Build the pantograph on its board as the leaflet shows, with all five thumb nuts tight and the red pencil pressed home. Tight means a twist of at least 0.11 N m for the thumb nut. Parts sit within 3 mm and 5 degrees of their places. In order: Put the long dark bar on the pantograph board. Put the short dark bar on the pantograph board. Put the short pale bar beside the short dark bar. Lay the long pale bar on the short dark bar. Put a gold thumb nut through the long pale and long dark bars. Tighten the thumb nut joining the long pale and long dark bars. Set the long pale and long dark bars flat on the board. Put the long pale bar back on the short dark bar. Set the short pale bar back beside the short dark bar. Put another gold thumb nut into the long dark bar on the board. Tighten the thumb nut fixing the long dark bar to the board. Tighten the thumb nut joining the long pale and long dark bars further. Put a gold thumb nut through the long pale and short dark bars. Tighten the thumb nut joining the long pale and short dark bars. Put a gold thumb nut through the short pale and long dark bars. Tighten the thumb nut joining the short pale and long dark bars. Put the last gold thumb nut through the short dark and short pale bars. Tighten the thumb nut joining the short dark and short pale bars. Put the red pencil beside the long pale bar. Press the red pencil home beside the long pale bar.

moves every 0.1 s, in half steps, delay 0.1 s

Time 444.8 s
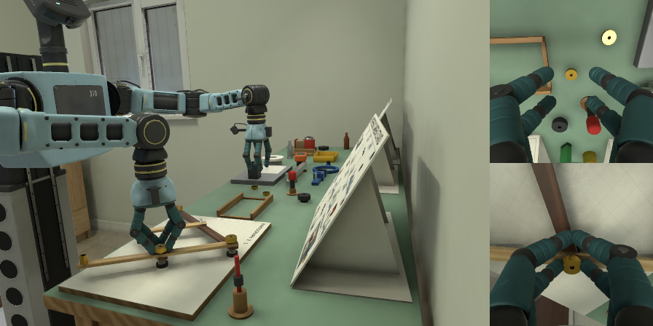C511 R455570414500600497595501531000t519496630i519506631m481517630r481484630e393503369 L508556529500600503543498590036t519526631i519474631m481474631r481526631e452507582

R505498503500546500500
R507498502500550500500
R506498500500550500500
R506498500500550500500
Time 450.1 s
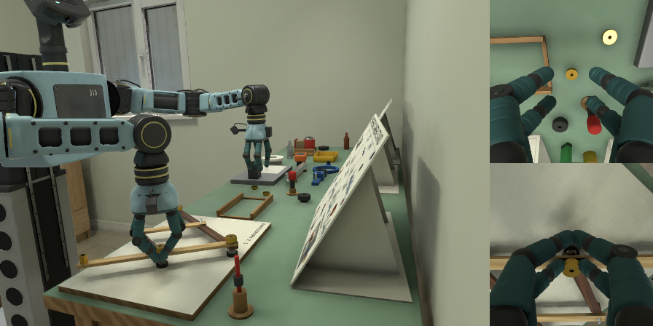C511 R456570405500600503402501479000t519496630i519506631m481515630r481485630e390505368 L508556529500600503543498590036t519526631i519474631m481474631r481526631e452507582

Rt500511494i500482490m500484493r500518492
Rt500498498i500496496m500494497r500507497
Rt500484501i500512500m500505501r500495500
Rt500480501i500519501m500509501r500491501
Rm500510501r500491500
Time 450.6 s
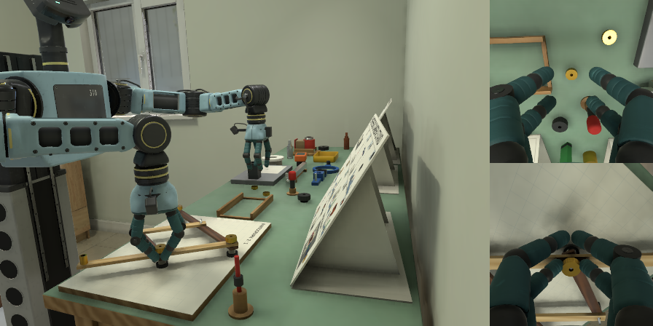C511 R456570405500600503402501479008t519487631i519511630m481518630r481482631e390505368 L508556529500600503543498590036t519526631i519474631m481474631r481526631e452507582

Rm500507501r500492501
Ri500504500m500503501
Rr500498500
Rr500498500
hold
Rm500499500
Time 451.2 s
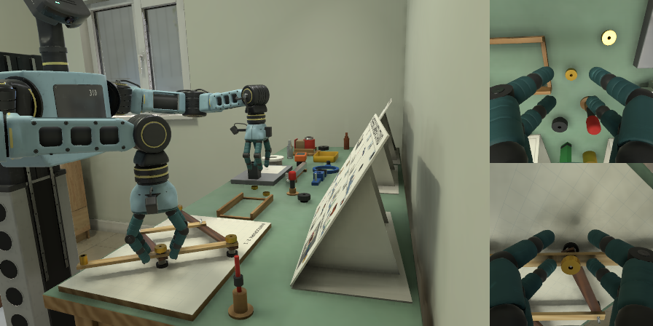C511 R456570406500600503402501479034t519475631i519525631m481525631r481474631e390506369 L508556529500600503543498590036t519526631i519474631m481474631r481526631e452507582

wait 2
Rr500500501
hold
Rm500499499r500501500
Rr500501500
Rm500501500
R498500501t500502499i500496499m500497499r500503499
R499500503t500508498i500487497m500488497r500513497
Rt500515495i500478492m500478492r500523492
Rt500518494i500474489m500474490r500526489
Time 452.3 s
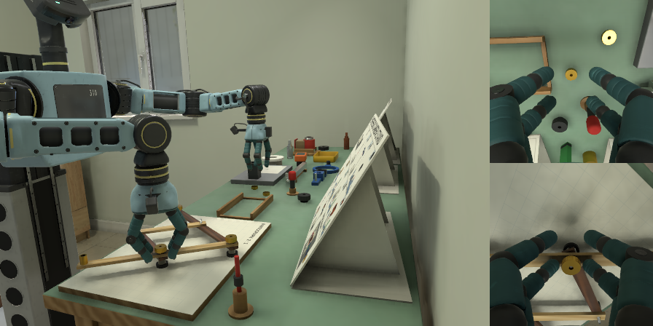C511 R456570406500600503402501479021t519480630i519518630m481518629r481481630e390506369 L508556529500600503543498590036t519526631i519474631m481474631r481526631e452507582

Rt500494502i500509503m500507503r500494502
Rt500496504i500507506m500506502r500495502
Rt500497504i500506506r500496502
Ri500500502
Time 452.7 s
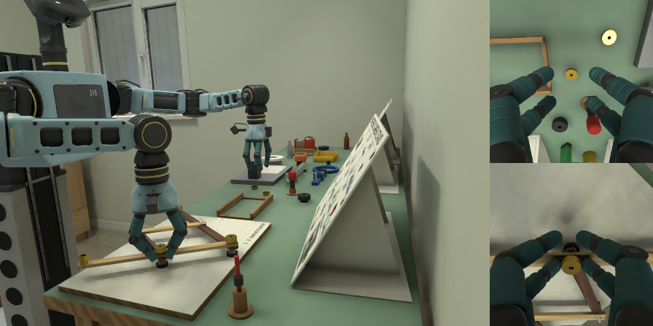C511 R456570406500600503402501479013t519484630i519513630m481520631r481480631e390506369 L508556529500600503543498590036t519526631i519474631m481474631r481526631e452507582

Rt500504500i500497500
R498500501t500505500i500495500
Rt500505500
Rt500505500i500496500
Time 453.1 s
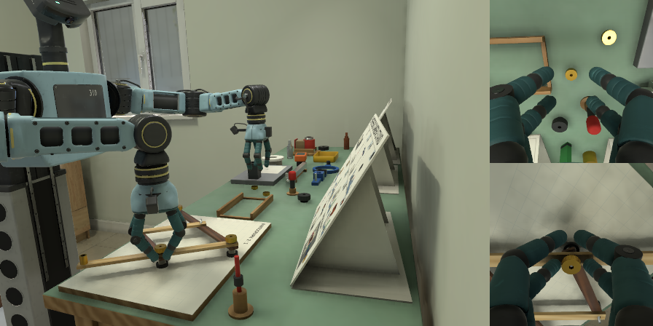C511 R456570406500600503402501479006t519488631i519510631m481522631r481480631e390506369 L508556529500600503543498590036t519526631i519474631m481474631r481526631e452507582

Rt500505500i500496500
Rt500501500i500499500r500501500
Rt500505498i500492497m500492498r500509498
Rt500511494i500483491m500481494r500519493
Rt500517491i500475485m500473489r500527488
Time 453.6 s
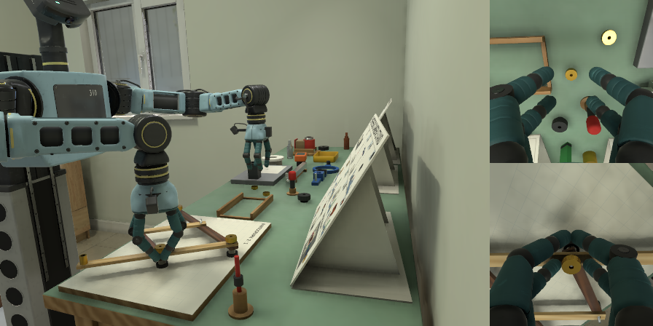C511 R456570406500600503402501479000t519493631i519507631m481522631r481480631e390506369 L508556529500600503543498590036t519526631i519474631m481474631r481526631e452507582

Rt500517490i500474483m500474488r500526487
hold
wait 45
R496498501500516500500
R494498500500530500500
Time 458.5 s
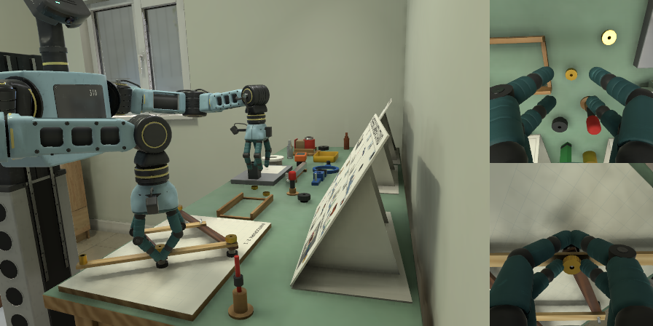C511 R456570406500600503402501479000t519495630i519505630m481517630r481484630e390506369 L508556529500600503543498590036t519526631i519474631m481474631r481526631e452507582

R494498500500528500500
hold
R498498501500506500500
hold
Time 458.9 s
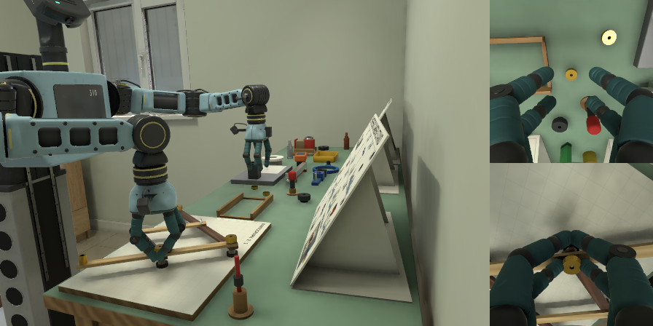C511 R455570406501600503400501492000t519495630i519505630m481517630r481484630e389506368 L508556529500600503543498590036t519526631i519474631m481474631r481526631e452507582

hold
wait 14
R496498501500514500500
R494498502500524500500
R494498500500524500500
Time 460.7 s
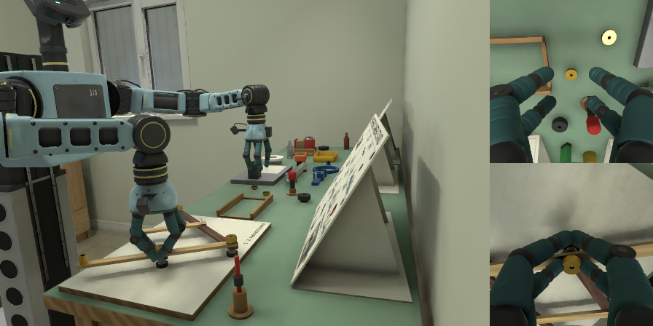C511 R455570406501600503400501494000t519495630i519505630m481517630r481484630e389506368 L508556529500600503543498590036t519526631i519474631m481474631r481526631e452507582

hold
hold
hold
hold
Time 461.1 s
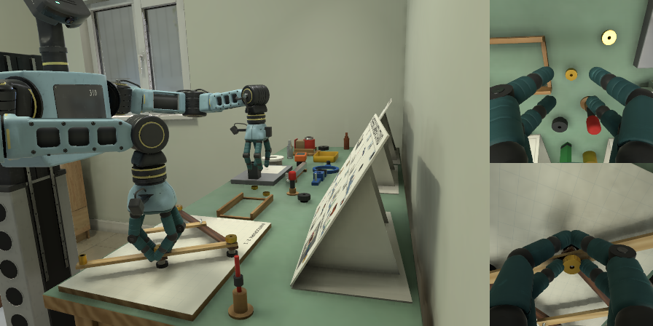C511 R455570406501600503400501505000t519495630i519505630m481517630r481485630e389506368 L508556529500600503543498590036t519526631i519474631m481474631r481526631e452507582

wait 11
R498500501500504500500
R496500501500512500500e502494499
R494498502500522500500
R494498502500520500500
hold
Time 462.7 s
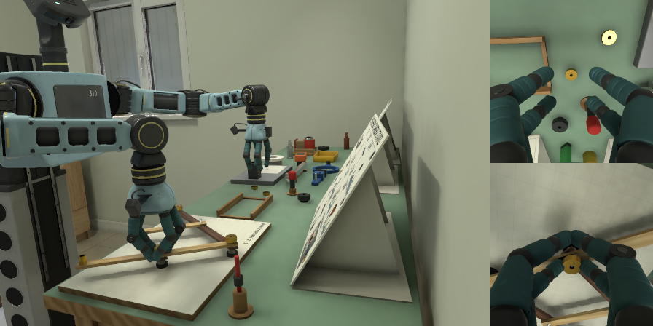C511 R454570406501600503401501512000t519495630i519505630m481517630r481485630e389505368 L508556529500600503543498590036t519526631i519474631m481474631r481526631e452507582

hold
R498500501500502500500
hold
hold
R498498501
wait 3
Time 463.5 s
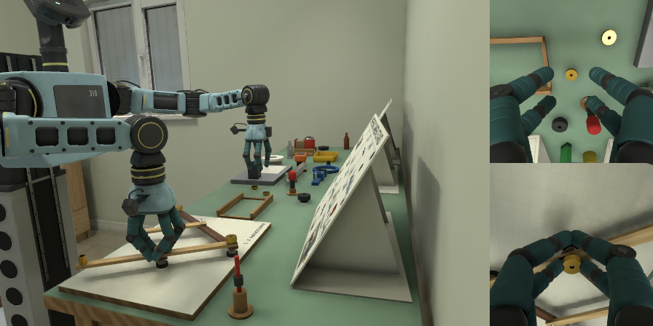C511 R454570406501600503401501515000t519495630i519505630m481517630r481485630e389505368 L508556529500600503543498590036t519526631i519474631m481474631r481526631e452507582

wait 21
R496498501500516500500
R494498502500530500500
R494498502500528500500
hold
hold
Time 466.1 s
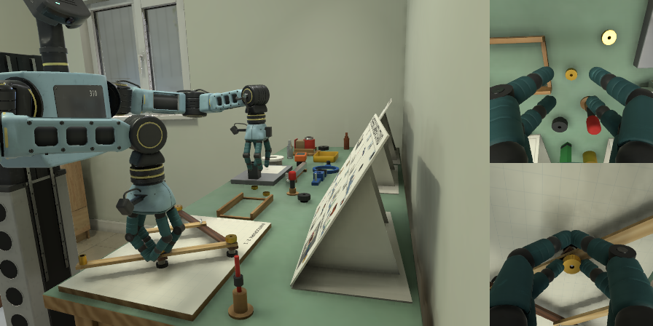C511 R454570406501600503403501525000t519495630i519505630m481517630r481485630e388505368 L508556529500600503543498590036t519526631i519474631m481474631r481526631e452507582

hold
R498498501500502500500
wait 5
Rt500514492i500477485m500477489r500524488
Rt500503497i500490493m500487495r500513494
Rt500487501i500511500m500501500r500498500
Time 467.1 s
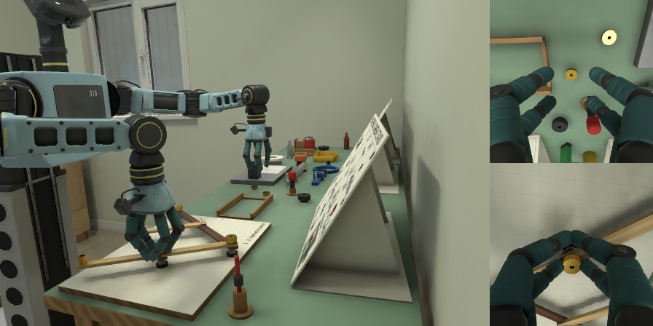C511 R454570406501600503404500529000t519494630i519505630m481517630r481484630e388505368 L508556529500600503543498590036t519526631i519474631m481474631r481526631e452507582

Rt500480501i500521501m500509501r500490501
Rm500510501r500489501
hold
Rm500503500r500496500
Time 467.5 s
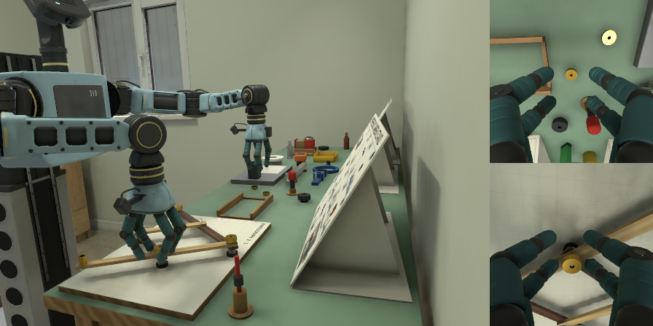C511 R454570406501600503404501529030t519476631i519522631m481525631r481476631e388505368 L508556529500600503543498590036t519526631i519474631m481474631r481526631e452507582

Rr500499500
Ri500501500
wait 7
R498482501 L500506500
R500464500 L500512500
R508448491499506498500 L500520500
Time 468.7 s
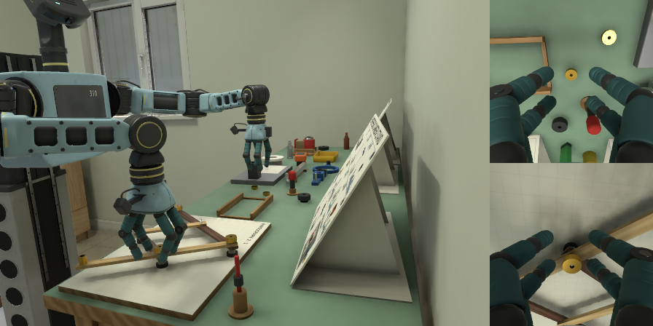C511 R454569406501600503404500529035t519474631i519526631m481526631r481473631e388505368 L508556529500600503543498590036t519526631i519474631m481474631r481526631e452507582

R518446484500512500500 L500522500
R526446475500516500500 L502522499499500498500
R530448469500518500500 L502520499
R540458460500524500500 L502520499
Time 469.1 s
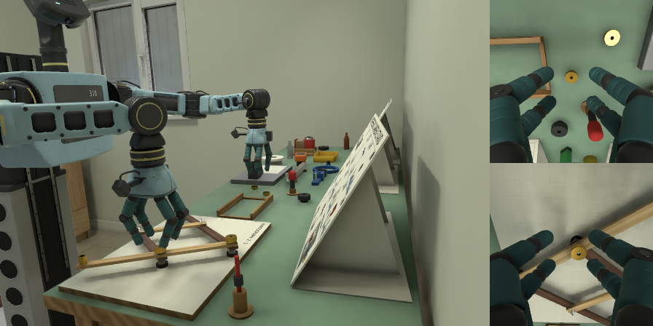C511 R456561404502600503406501534035t519474631i519526631m481526631r481473631e389503368 L509560529500600502543498590036t519526631i519474631m481474631r481526631e452508582

R548472453500528500500 L502520499
R554484447498532501500 L499520498
R558488445497534499500 L499520498
R558490445497536499500 L497520499
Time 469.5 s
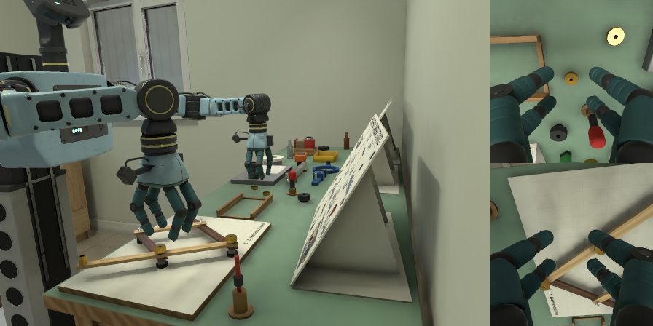C511 R464555397502600503412500548035t519474631i519526631m481526631r481473631e393502369 L509563528500600502543498590036t519526631i519474631m481474631r481526631e452510581

R557490444497536499500 L498520501
R557492444497534499500 L499522503
R557492444497534497500 L499522503
R555492444497534497500 L499522503
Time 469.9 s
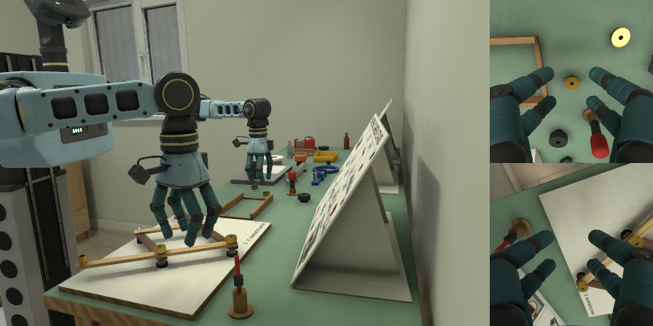C511 R475554387501600502424500565035t519474631i519526631m481526631r481473631e400502372 L509567528500600502543498590036t519526631i519474631m481474631r481526631e452511581

R555490442497536497500 L498520501
R555490444497534499500 L498520501
R555492449497532499500 L497520499
R539496464497524499500
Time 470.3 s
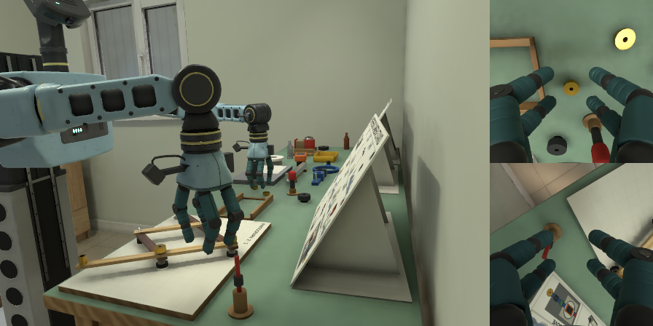C511 R485552378502600501438500579035t519474631i519526631m481526631r481473631e408501378 L509571528500600502543498590036t519526631i519474631m481474631r481526631e452512581

L498506501
hold
hold
hold
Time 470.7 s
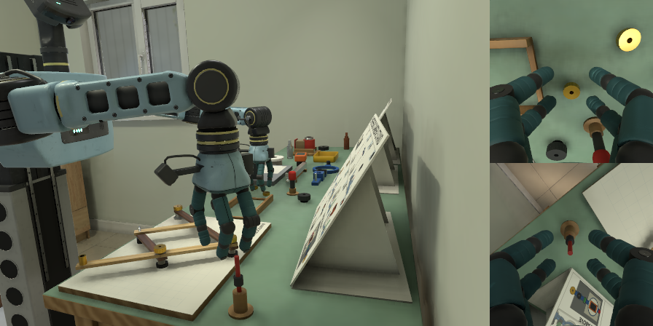C511 R490552373502600500447501585035t519474631i519526631m481526631r481473631e414500382 L509573528500600502543498590036t519526631i519474631m481474631r481526631e451513581

hold
hold
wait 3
L499508503
L499518504t500499500i500501500r500499500
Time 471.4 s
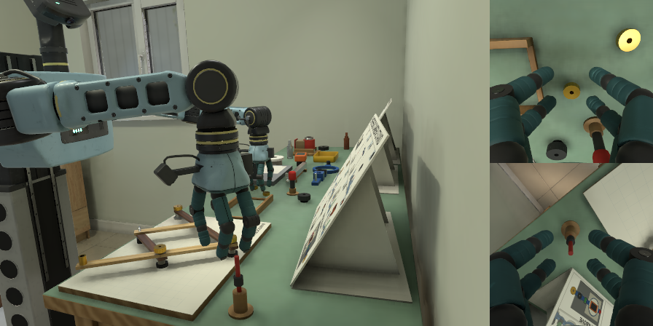C511 R490552373503600500447502585035t519474631i519526631m481526631r481473631e414500382 L509572528500600502543498590036t519526631i519474631m481474631r481526631e451513581

L499524504t500495499i500507499m500506499r500494499
L497522503t500499500i500501500m500500501r500499500
L496520501t500495499i500507499m500507499r500493499
L496516501t500501500i500498500m500499500r500501500
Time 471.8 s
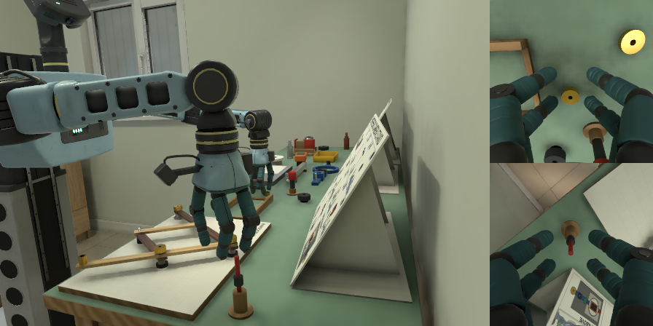C511 R490552373503600500447502585035t519474631i519526631m481526631r481473631e414500382 L510576529500600502543498590030t519523631i519477631m481477631r481523631e451514580

Li500498500m500499500
L498504501r500503501
hold
hold
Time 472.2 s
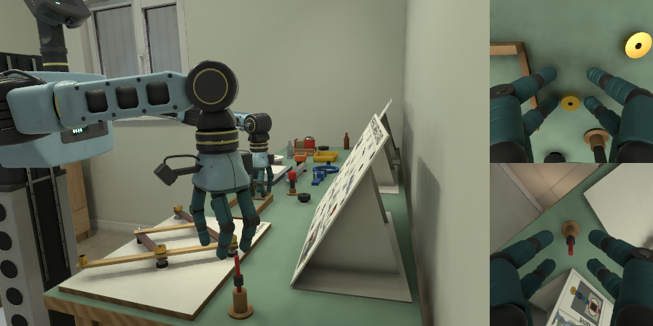C511 R490552373503600500447502585035t519474631i519526631m481526631r481473631e414500382 L509578529500600502543498590031t519523631i519477631m481477631r481523630e451515580

hold
Lt500496500i500504500m500504500r500495500
hold
Lt500496500i500504500m500504500r500495500
Lt500496500i500504500m500504500r500495500
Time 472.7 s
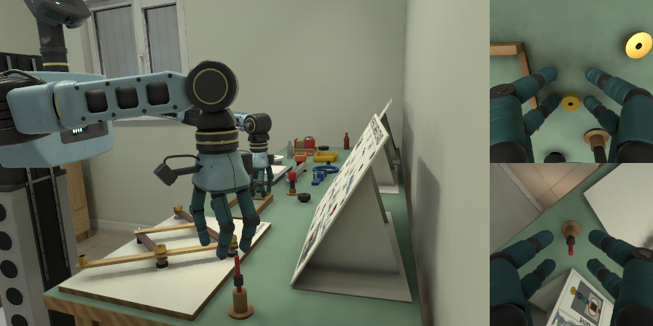C511 R490552373503600500447502585035t519474631i519526631m481526631r481473631e414500382 L509578529500600502543498590026t519521631i519479631m481479631r481521631e451515580

Lt500496500i500504500m500504500r500495500
Lt500496500i500504500m500504500r500495500
Lt500496500i500504500m500499500r500499499
Lt500496500i500504500m500499500r500499499
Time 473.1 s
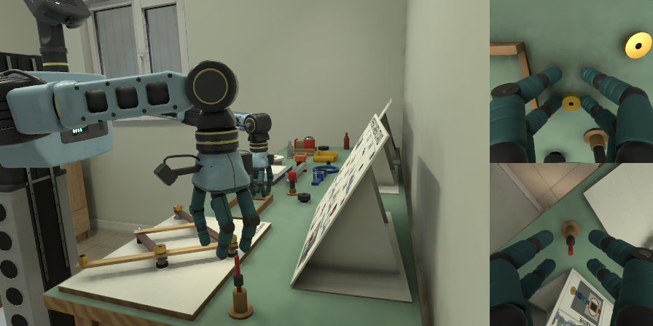C511 R490552373503600500447502585035t519474631i519526631m481526631r481473631e414500382 L509578529500600502543498590018t519517631i519482631m481482631r481518632e451515580

Lt500496500i500504500
Lt500496500i500504500
Lt500496500i500504500
Lt500496500i500504500r500499500
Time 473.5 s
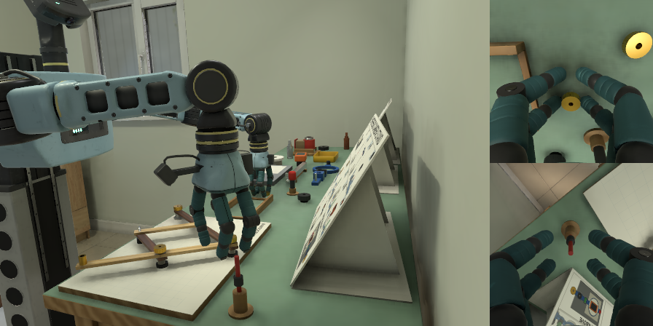C511 R490552373503600500447502585035t519474631i519526631m481526631r481473631e414500382 L509578529500600502543498590008t519511631i519488631m481481631r481518631e451515580

Lt500496500i500504500r500499500
Lt500496500i500504500r500499500
Lt500496500i500504500r500499500
Lt500499500i500501500m500502500r500498500
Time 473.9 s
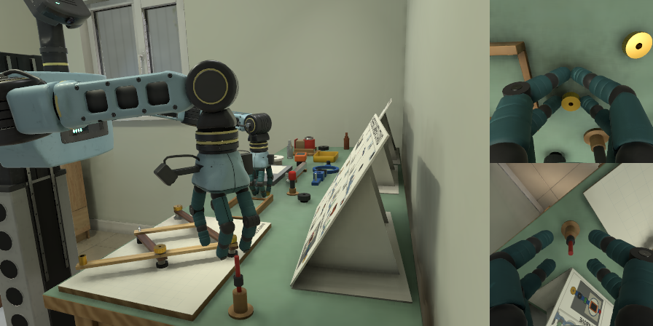C511 R490552373503600500447502585035t519474631i519526631m481526631r481473631e414500382 L509578529500600502543498590000t519506631i519492631m481481631r481518631e451515580

Lt500496498i500506497m500508498r500492498
Lt500493496i500512494m500514495r500486495
Lt500491495i500515492m500517493r500483493
hold
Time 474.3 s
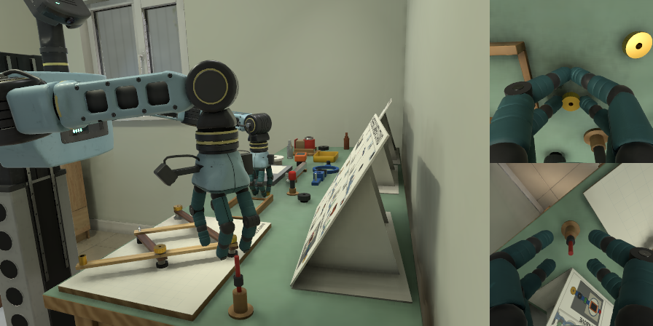C511 R490552373503600500447502585035t519474631i519526631m481526631r481473631e414500382 L509578529500600502543498590000t519505630i519493630m481483631r481516631e451515580

hold
Lm500515494
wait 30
L498498501
L498496501
hold
L498494501
L498494501
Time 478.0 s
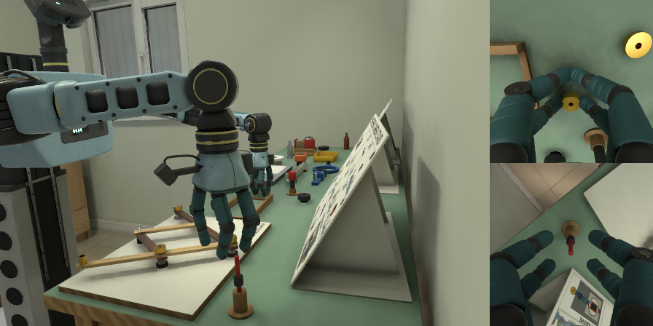C511 R490552373503600500447502585035t519474631i519526631m481526631r481473631e414500382 L509578529500600502543498590000t519505630i519494630m481483631r481516631e451515580

L498492501
L498490501
L498486501
L496480501
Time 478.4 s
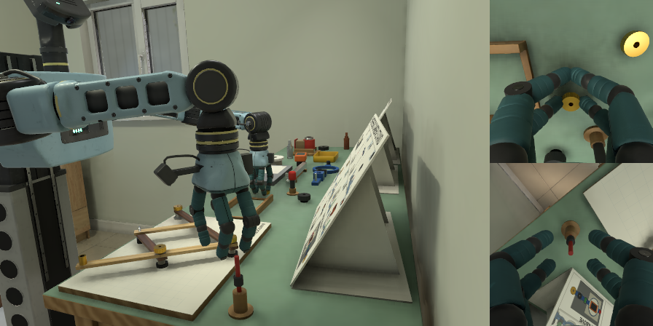C511 R490552373503600500447502585035t519474631i519526631m481526631r481473631e414500382 L509577529500600502543498590000t519505630i519494630m481483631r481516631e451515580

L496476499
hold
L497488499
hold
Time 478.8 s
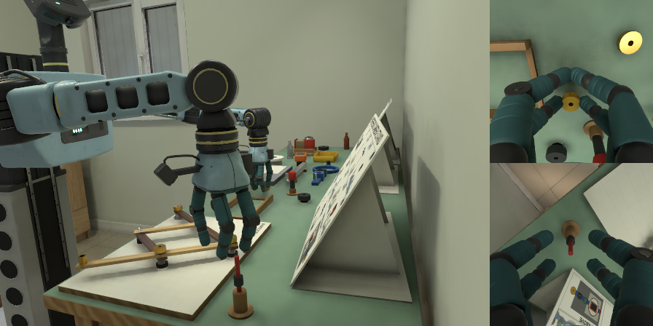C511 R490552373503600500447502585035t519474631i519526631m481526631r481473631e414500382 L509573528500600502543498590000t519505630i519494630m481483631r481516631e451514581

hold
hold
L496480499
L494460494
L488442481500498500500
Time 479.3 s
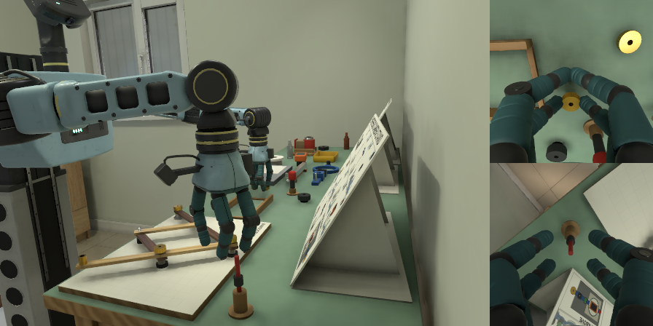C511 R490552373503600500447502585035t519474631i519526631m481526631r481473631e414500382 L509573528500600502543498590000t519505630i519494630m481483631r481516631e451513581

L480436464
L468444447500498500500
L461454433500498500500
L458472428500496500500
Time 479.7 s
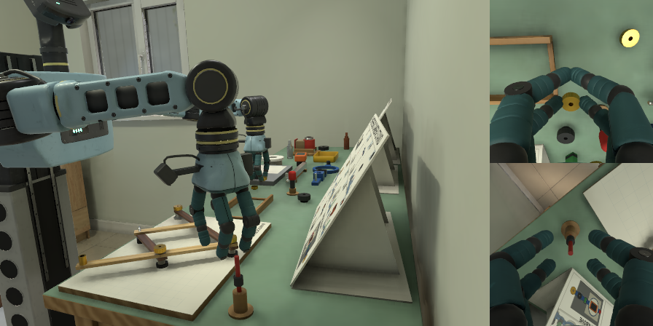C511 R490552373503600500447502585035t519474631i519526631m481526631r481473631e414500382 L507563523501600502542498591000t519505630i519494630m481483631r481516631e452510580

L457486426
L457496426498496501500
L457498426
L457498426498496501500
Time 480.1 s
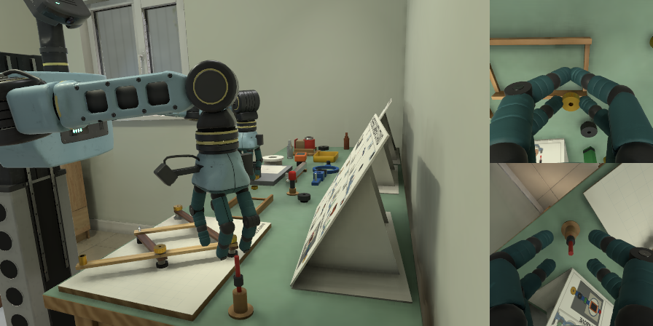C511 R490552373503600500447502585035t519474631i519526631m481526631r481473631e414500382 L500560511501600503540497592000t519505630i519494630m481483631r481516631e455510575

L457498426500496500500
L456498424
L454498422500496500500
L454500422
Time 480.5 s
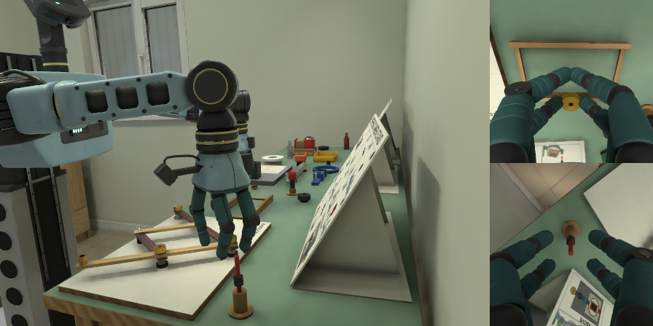C511 R490552373503600500447502585035t519474631i519526631m481526631r481473631e414500382 L493559498501600503538497593000t519505630i519494630m481483631r481516631e457511567

L456500422498496501500
L456500424
L456500424498496501500
L454500424
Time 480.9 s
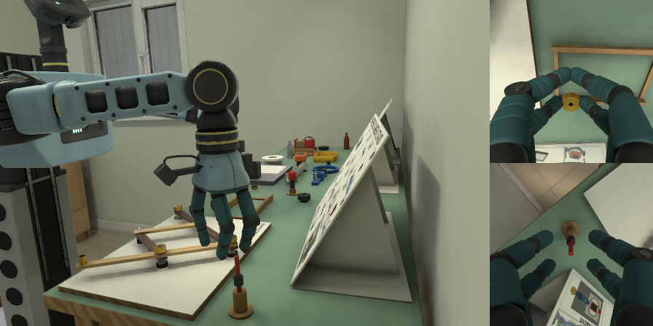C511 R490552373503600500447502585035t519474631i519526631m481526631r481473631e414500382 L486560484500600502536498593000t519505630i519494630m481483631r481516631e459512557

L455500426500496500500
L455500426
L455498426500496500500
L454498424
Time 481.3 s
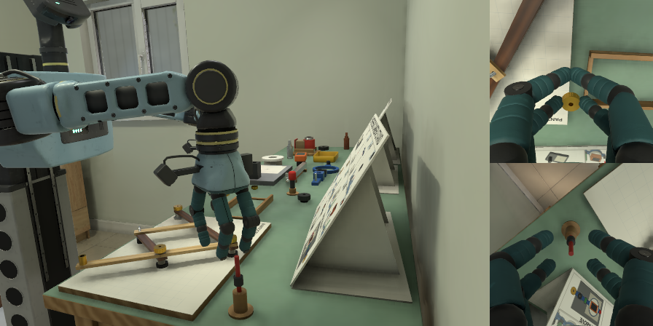C511 R490552373503600500447502585035t519474631i519526631m481526631r481473631e414500382 L479560471500600503534497594000t519505630i519494630m481483631r481516631e460513546

L458498428
L463500436497498499500
L468500447
L473502456497498499500
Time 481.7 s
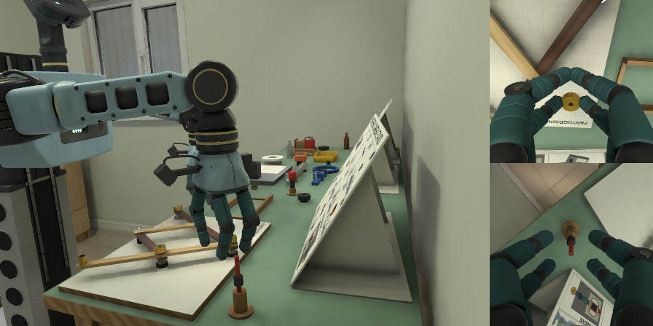C511 R490552373503600500447502585035t519474631i519526631m481526631r481473631e414500382 L472560458500600503533497594000t519505630i519494630m481483631r481516631e458513534

L475504462498498501500
L478508463
L479510467500498500500
L486508477
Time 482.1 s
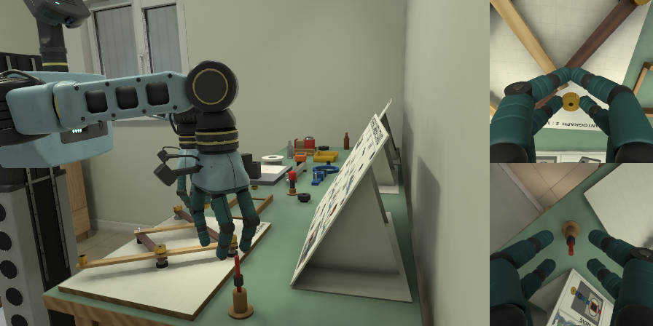C511 R490552373503600500447502585035t519474631i519526631m481526631r481473631e414500382 L468561450500600503532498595000t519505630i519494630m481483631r481516631e456513527

hold
hold
hold
hold
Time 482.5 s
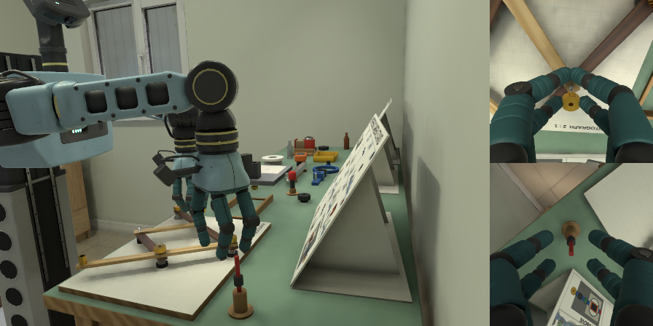C511 R490552373503600500447502585035t519474631i519526631m481526631r481473631e414500382 L467562447500600503531497595000t519505630i519494630m481483631r481516631e455513524

hold
L494502502
L491506505
L491508505
L495510504
